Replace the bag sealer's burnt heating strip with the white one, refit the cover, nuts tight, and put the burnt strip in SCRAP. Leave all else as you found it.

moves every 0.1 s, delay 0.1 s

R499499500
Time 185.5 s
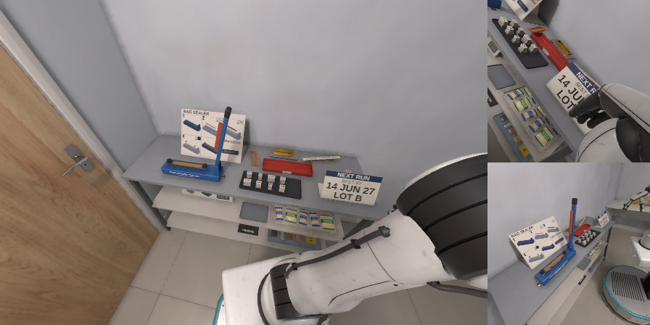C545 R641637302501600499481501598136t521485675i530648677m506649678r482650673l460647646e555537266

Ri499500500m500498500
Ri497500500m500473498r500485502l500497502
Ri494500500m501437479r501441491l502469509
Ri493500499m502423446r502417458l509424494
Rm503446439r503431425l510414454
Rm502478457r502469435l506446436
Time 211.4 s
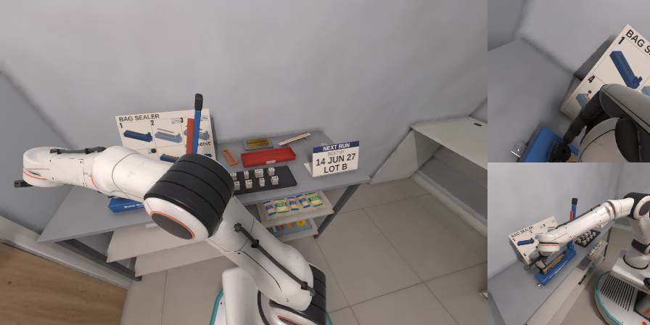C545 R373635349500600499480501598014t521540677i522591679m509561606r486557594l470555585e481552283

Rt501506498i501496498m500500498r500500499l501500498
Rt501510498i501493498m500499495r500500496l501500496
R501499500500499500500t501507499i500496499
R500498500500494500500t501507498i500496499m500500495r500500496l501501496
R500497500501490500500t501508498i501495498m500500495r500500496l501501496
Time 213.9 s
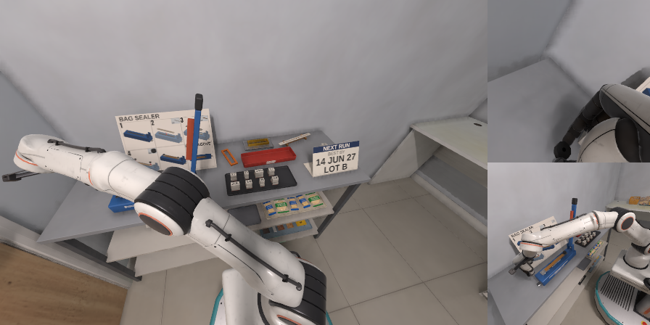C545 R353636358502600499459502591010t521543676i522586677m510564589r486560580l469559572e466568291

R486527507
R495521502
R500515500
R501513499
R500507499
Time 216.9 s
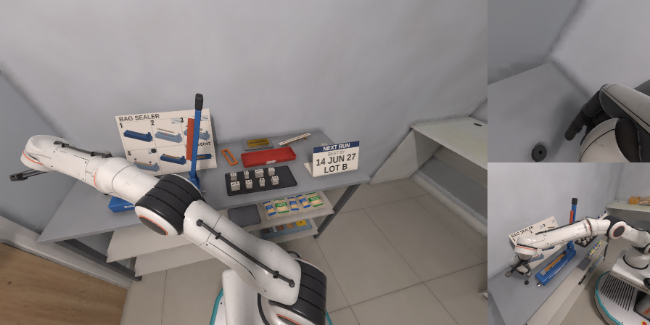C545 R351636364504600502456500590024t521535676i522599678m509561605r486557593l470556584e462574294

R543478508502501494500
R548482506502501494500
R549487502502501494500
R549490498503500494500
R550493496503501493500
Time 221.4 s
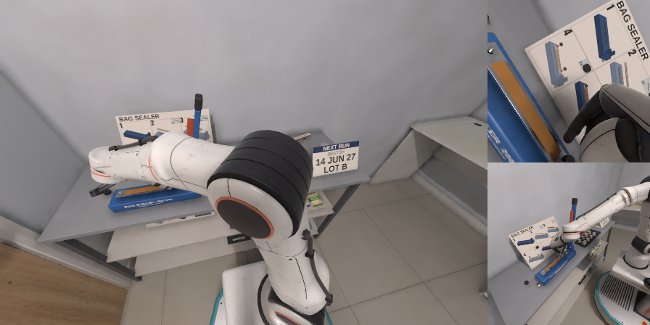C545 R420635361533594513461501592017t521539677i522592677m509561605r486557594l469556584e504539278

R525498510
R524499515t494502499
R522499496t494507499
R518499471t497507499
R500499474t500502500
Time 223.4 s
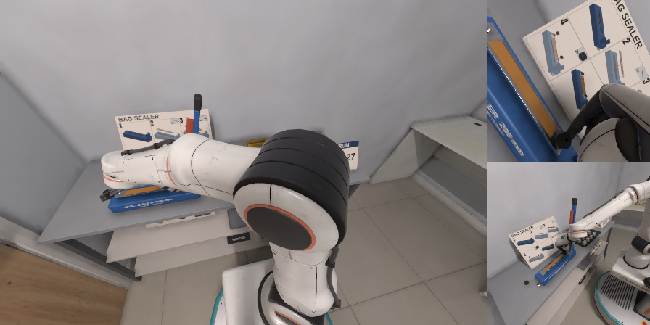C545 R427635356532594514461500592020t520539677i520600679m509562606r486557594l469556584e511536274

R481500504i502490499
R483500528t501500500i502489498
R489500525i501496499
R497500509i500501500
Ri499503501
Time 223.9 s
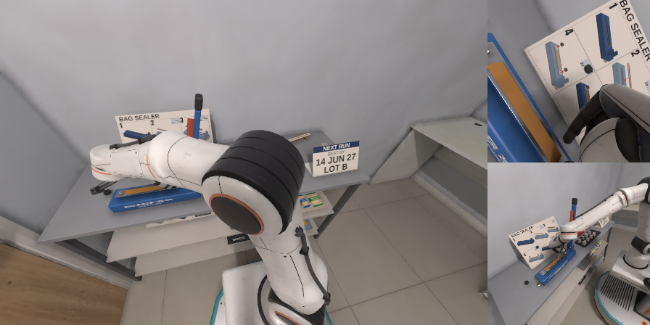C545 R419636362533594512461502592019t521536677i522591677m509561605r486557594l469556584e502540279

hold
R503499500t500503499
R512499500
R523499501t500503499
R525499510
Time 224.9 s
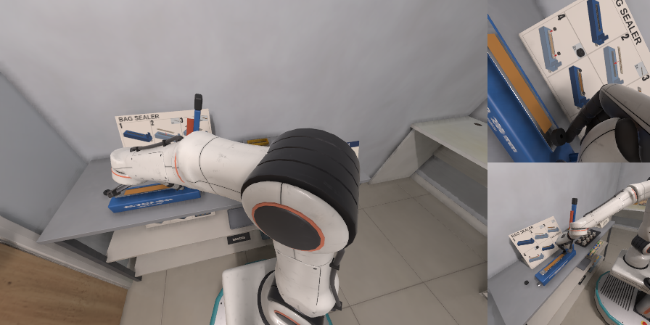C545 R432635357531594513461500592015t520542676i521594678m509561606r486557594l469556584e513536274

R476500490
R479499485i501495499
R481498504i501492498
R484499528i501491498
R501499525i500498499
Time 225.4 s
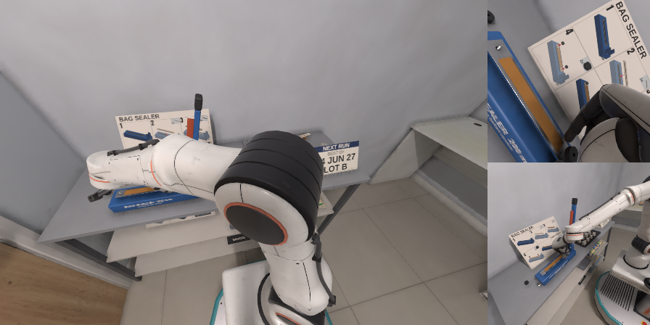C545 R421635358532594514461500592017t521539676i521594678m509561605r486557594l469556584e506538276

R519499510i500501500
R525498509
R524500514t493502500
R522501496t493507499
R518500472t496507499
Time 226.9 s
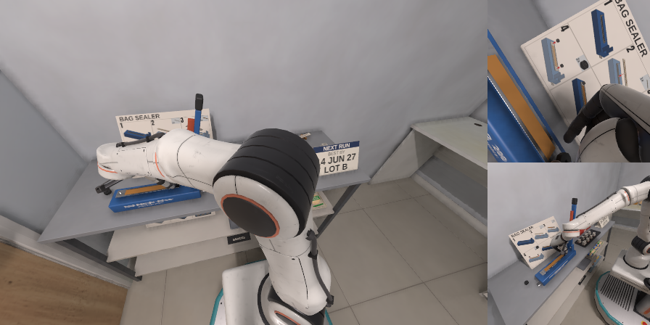C545 R424635362532594512461501592022t526534677i521593678m509561605r486557594l469556584e506538278

R521501496t494508499
R518499472t497508499
R501498474t500502499
R483499489t501499500
R477501489
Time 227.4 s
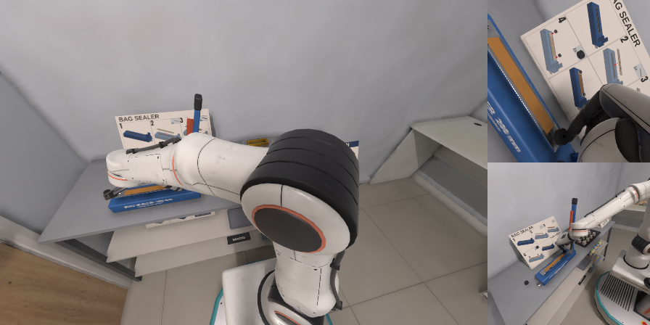C545 R428635357532594514461500592019t520540676i521599679m509562606r486557594l469556584e511536275

R479500484t501499500i501494499
R481499504i501492499
R484498528i501490498
R501499525i500497499
R520499509i499501500
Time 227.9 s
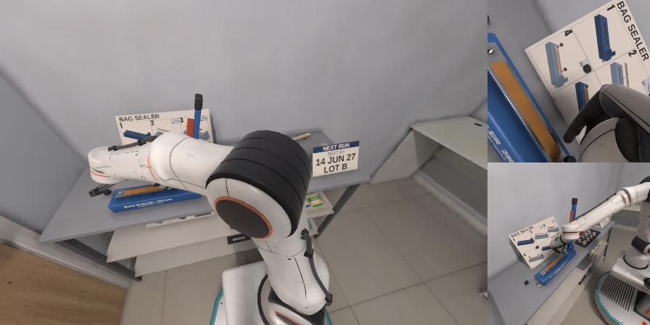C545 R421635361533594512461502592016t523539676i522592677m509561605r486557594l469556584e504539278

R526498509
R523500514t494501500
R521500496t494506499i500501500
R517499473t497507499
R500499475t500502500
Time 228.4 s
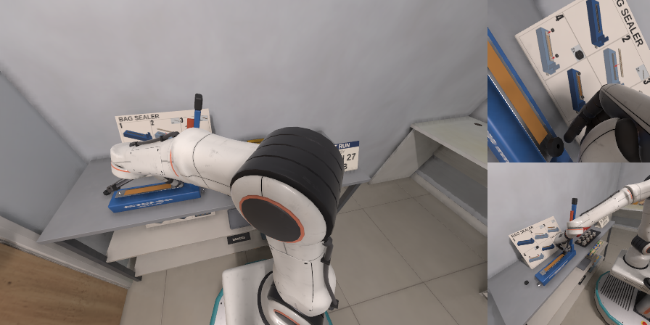C545 R431635361532594513461501592018t520538677i521594678m509562606r486557594l469556584e511537276

R482500489t501500500
R476501489
R479501485t501499500i501494499
R482499504i501492499
R483498527i501490499
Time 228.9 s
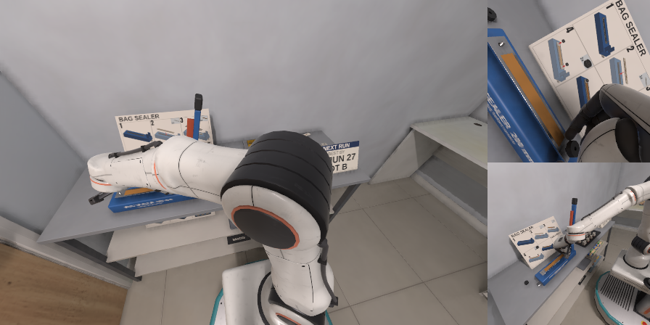C545 R422635354532594514461500592020t521539676i521599679m509562606r486557594l469556584e508537275

R490499524i500496499
R498499509i500501500
hold
hold
R513499499
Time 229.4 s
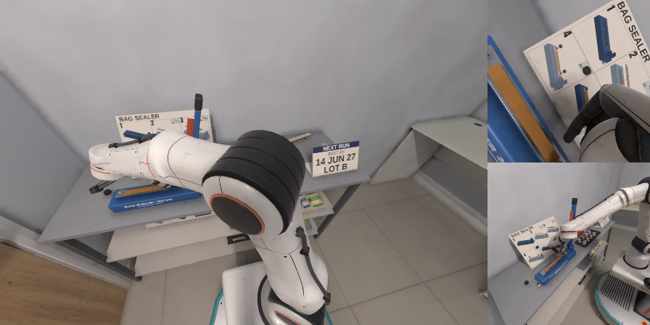C545 R418635362532594513461501592017t521539677i522593678m509562606r486557594l469556584e502540279

R524499500
R526499508
R524501514t494501500
R521501496t494505499
R517500473t497506499
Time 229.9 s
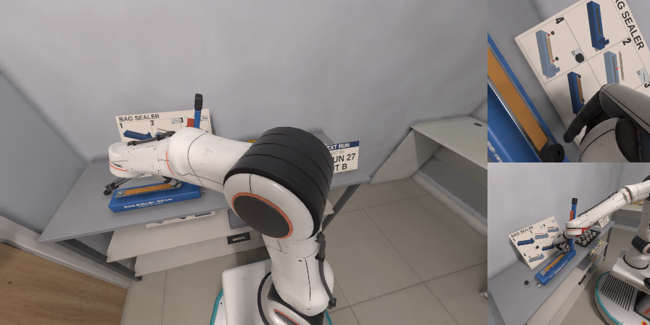C545 R429635364532594513461501592020t521536677i522593678m509562606r486557594l469556584e509537277

R500499475t500502500
R482499491t501500500
R475500489
R479500484t501499500i500494499
R483500504i500492499
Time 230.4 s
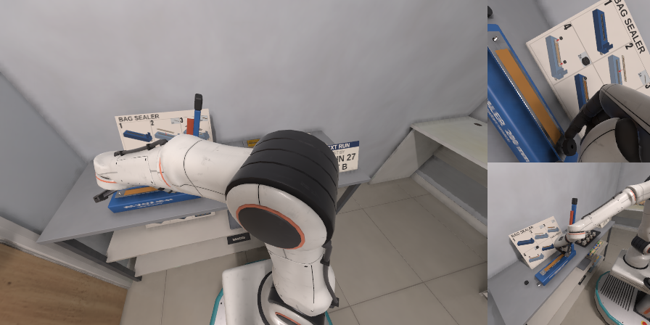C545 R424635354532594513461500592020t520539677i521599679m509562606r486557594l469556584e510537275

R486500528t501500500i501490498
R502500524i501496499
R520499509i500501500
R526498510501499501500
R523500516t496504499
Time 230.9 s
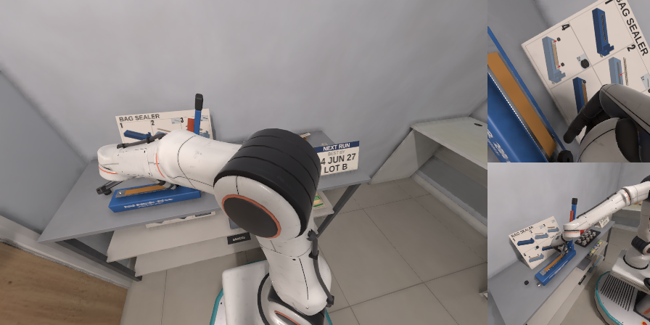C545 R425635362532594513461501592021t523535677i522593678m509561605r486557594l469556584e506538278

R520500496t498506499
R517499471
R501498475t501500500
R483498491
R476500490
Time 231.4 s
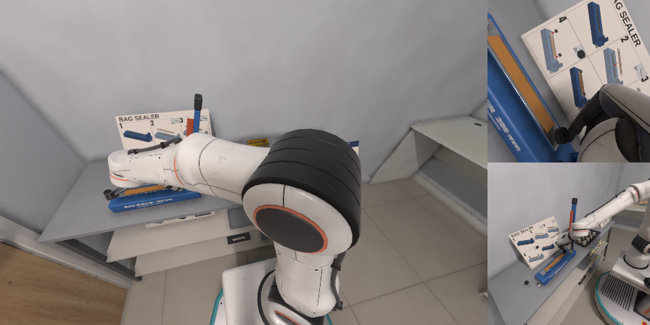C545 R430635358531594514460499592018t521539676i521597678m509562606r486557594l469556584e513536274

R479500485
R481499505i501494499
R484498528i501493499
R502498520
R521497500i499500500
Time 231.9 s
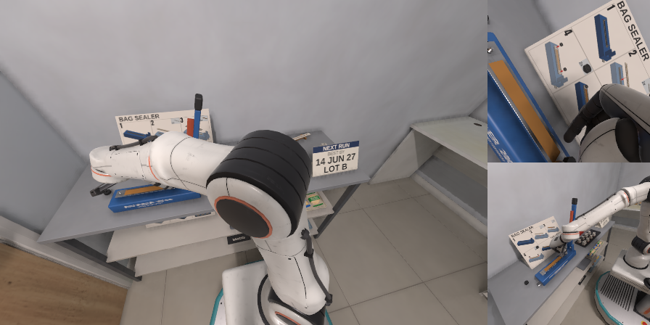C545 R420635361533594513460501592017t522539676i522593678m509561605r486557594l469556584e504539278

R521497494
Rt497502500
Rt499501500
Rt500502500i500497500
Rt500505500i500495500
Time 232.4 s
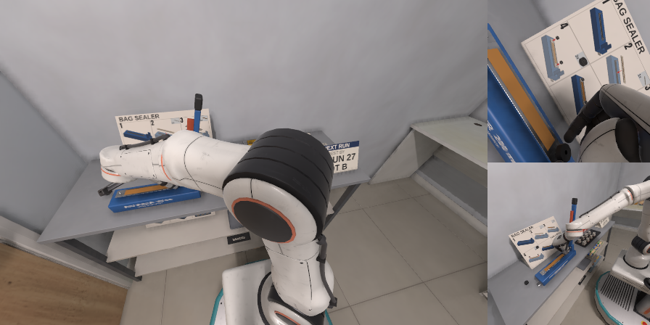C545 R425635360532594513460501592017t521539677i521593678m509561605r486557594l469556584e509537276

hold
Rt500499500i500495500
Rt500502500i500499500
R501499500t501506499i501496499m500500498r500500499l501500499
Rt501510498i501493498m500500495r500500496l501501496
Rt501512497i501491497
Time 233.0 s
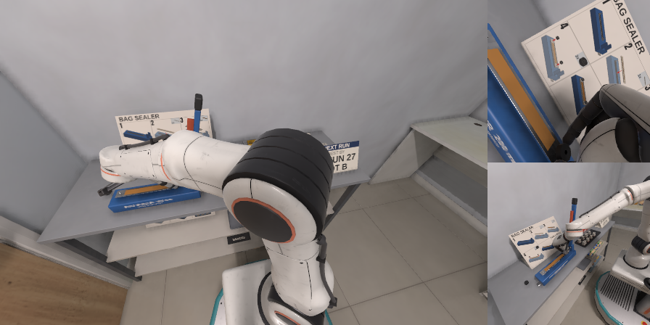C545 R425635360532594513460501592012t521541677i522588678m509561605r486557594l470556584e509537276

R501499500500499500500m500500495r500500496l501501496
R501498499500495500500t501513497i501490497m500500495r500500496l501501497
R501498499500490500500r500500496l501501497
R501497499500490500500m500500496r500501496l500501497
R502497499500493501500m500500496r500501496l500500497
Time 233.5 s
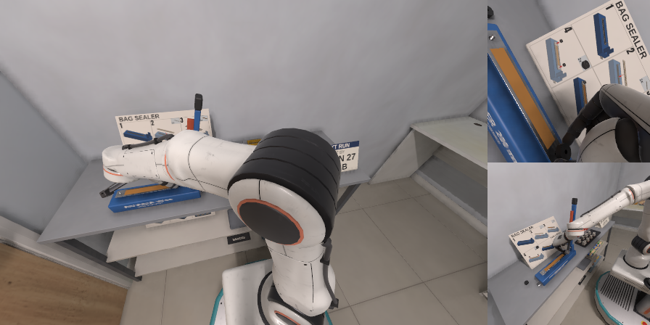C545 R425634360531594516453501588011t521542677i522587677m509562597r486557587l470558578e511537276

R502497499500496501500t501512497m500500496r500501496l500501497
R502497499m500500496r499501496l500501497
R501496500
R501494500m500501497r499502498l500501498
R501493500
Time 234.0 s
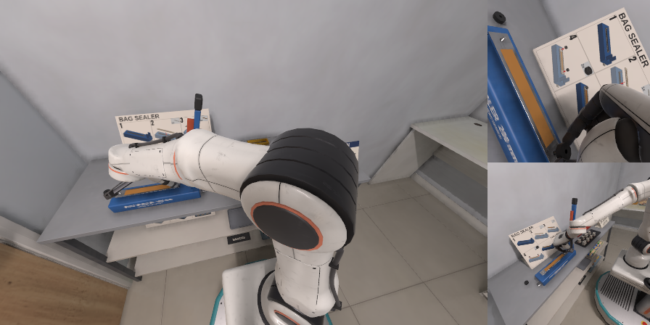C545 R426633360530594518447501585010t521543677i522587678m510562591r486559581l469559574e513536274

R501494499
Rm500501499r500502499
hold
hold
hold
R498490499500497500500
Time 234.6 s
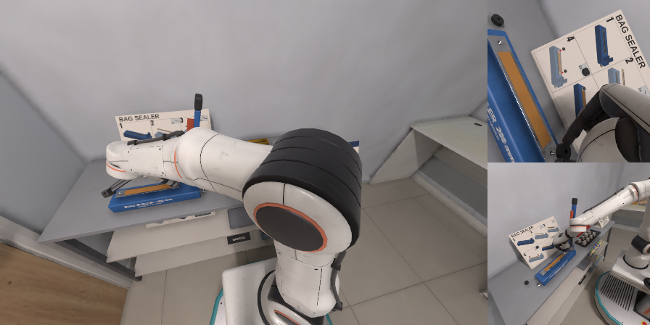C545 R426631359530594518447501585011t521543677i522587678m510564589r486561580l469560572e514536274

R492481498500494500500
R478482496500489500500
R466489495500484500500
R460493494500482500500
R461494494500482501500
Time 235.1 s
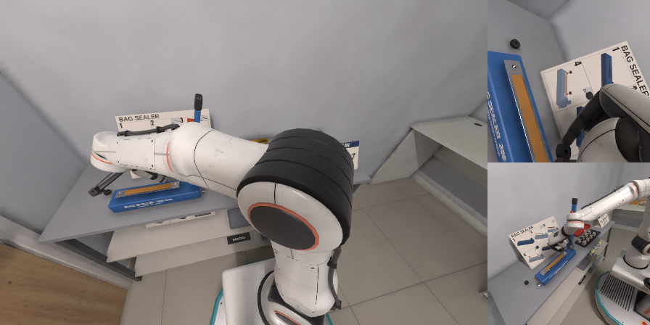C545 R414624358527593524431501573011t521543677i522587678m510564589r486561580l469560572e513536274

R460496495500481502500
R460496495500481502500
R459496495499482501500
R458496496499482501500
R459498495500481502500
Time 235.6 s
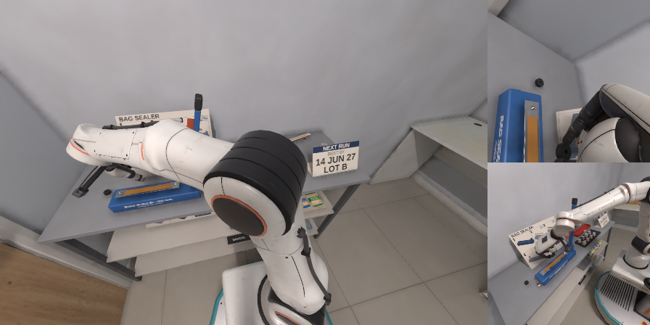C545 R388622356517593531409503541011t521543677i522587678m510564589r486561580l469560572e500541280

R460499494500481503500
R460502494499482502500
R458506494499483502500
R455510493500490502500
R452514492500497502500
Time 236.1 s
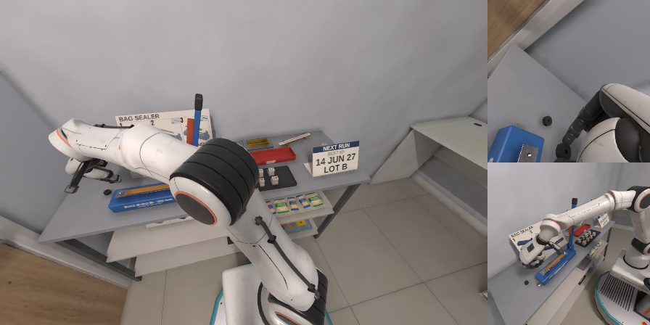C545 R366624354507594535401502513011t521543677i522587678m510564589r486561580l469560572e490547285

R450517491
R450519493
R452520494
R455522494
R461523494
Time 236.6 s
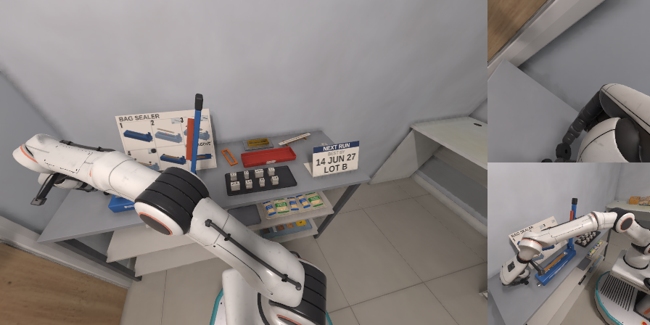C545 R339634350507594534401502513011t521543677i522587678m510564589r486561580l469560572e468566290

R467525495
R476524496
R489522498
R498519499
R501516499
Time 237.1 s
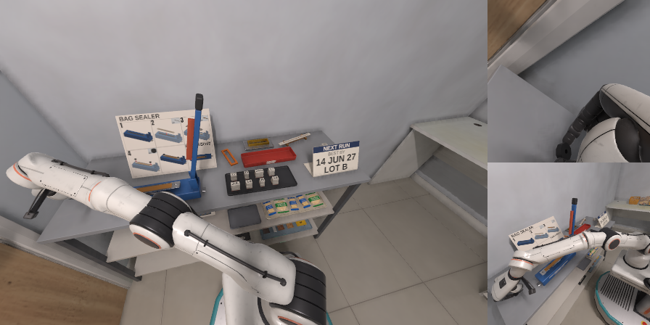C545 R327648349506594534401502513011t521543677i522587678m510564589r486561580l469560572e454588292

R501512499
hold
hold
hold
R501499500t500509498i501492498
Rt500503499i501497499
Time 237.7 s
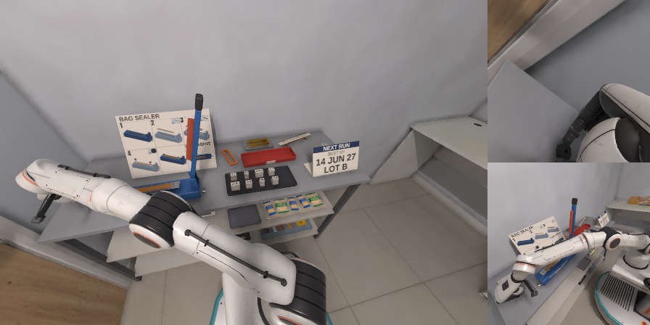C545 R326652348505594534401501513011t521543677i522587678m510564589r486561580l469560572e455587292

Rt500499500i500501500
R502499499i500501500
Rt500498500i499502500
Rt500498500
Rt501495500i500505500m500499502r500499501l500499501
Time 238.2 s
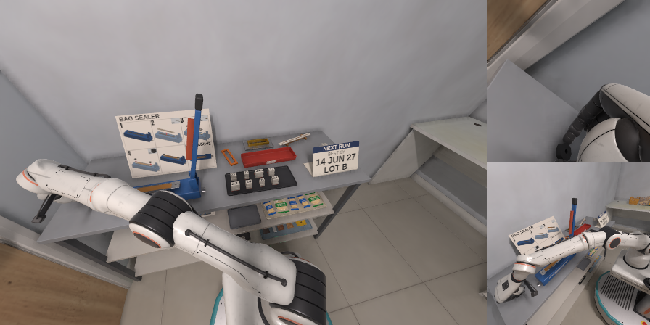C545 R327652348505594535401501513014t521541677i522590678m510564589r486561580l469560572e455586292

Rt501492500i500508500m500498507r500497504l501497504
Rt501492500m500499506r500498504l501496506
Rt500494500m499499509r500498509l500499506
Rm499500506l501499504
Rm499501506r500499504
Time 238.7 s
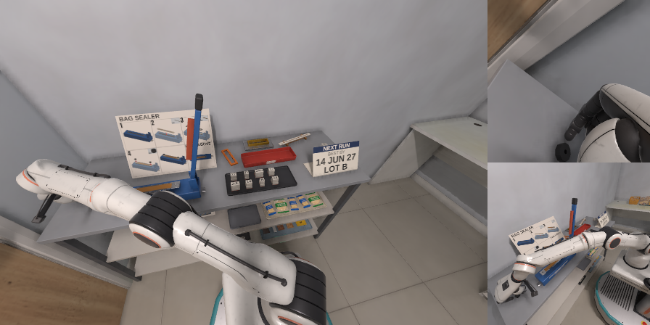C545 R327652348505594534401501513026t521532677i522598678m509562598r486558587l469556579e455586292

R501498500t500501500m500500503r500500503l501500502
Rt500504500i500498500m500500505r500500504l501500504
R502496499t501509499i501494499m500500501r500500501l501500502
R502486499t501512498i501490498m500500496r500500496l500501497
R503474500500501501500t500499500i499502500m500500502r500500501l500500502
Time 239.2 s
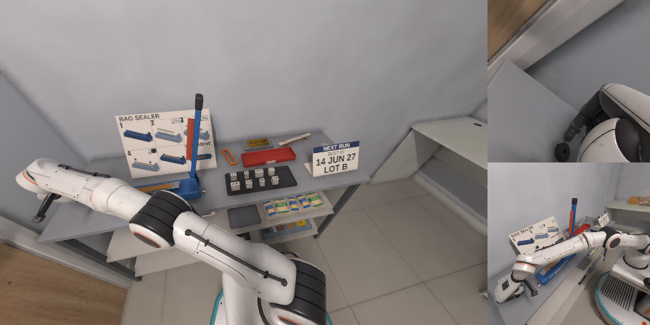C545 R327651348505594534401501513019t522538676i522595677m509562603r486557592l470556583e455586292

R510468501498507502500m500500503l500500503
R519469501497514503500m500500503r500500503l501499504
R528473501496517503500m500500501r500500501
R534476501496517503500
R537479502496517503500
